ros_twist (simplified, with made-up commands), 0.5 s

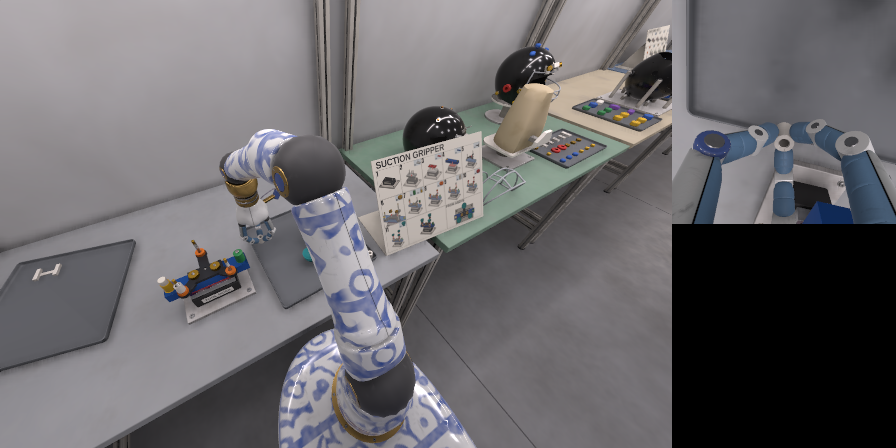R 556 64 67, 0 0 -100, -98 20 0, 13, tips 0 -14 146, 13 7 145, -13 7 145. Base. Head -30 47. Camera 9 111 657, 59 -34 -73, -50 -87 0

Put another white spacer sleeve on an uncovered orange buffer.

twist: {linear: {x: -0.005, y: 0.048, z: 0.165}, angular: {x: -0.01, y: 0.00, z: 0.11}}
gripper: {position: 0.000}
thumb: {thumb_x: 0.000, thumb_y: 0.000, thumb_z: 0.000}
index: {index_x: 0.000, index_y: 0.000, index_z: 0.000}
middle: {middle_x: 0.000, middle_y: 0.000, middle_z: 0.000}
cmd_vel: {linear: {x: 0.000, y: 0.000}, angular: {z: 0.000}}
head: {pan: 0.00, tilt: 0.00}
